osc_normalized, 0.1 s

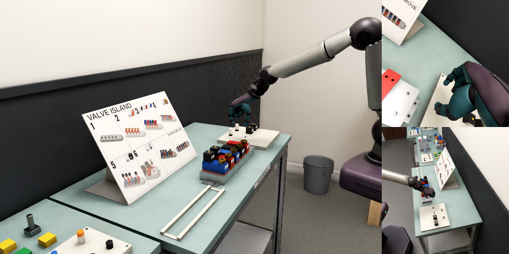R 553 232 115, 1 0 -100, 92 39 0, 26, tips 15 19 124, 15 75 126, 6 44 74, -10 41 66, -21 39 60. Base. Camera -296 1109 472, 77 -56 -29, -60 -80 -3

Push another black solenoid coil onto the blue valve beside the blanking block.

[0.064, -0.132, -0.007, 0.000, 0.000, 0.000, 0.46, 0.000, 0.000, 0.000, 0.000, 0.000, 0.000, 0.000, 0.000, 0.000, 0.000, 0.000, 0.000, 0.000, 0.000, 0.000, 0.000, 0.000, 0.000]
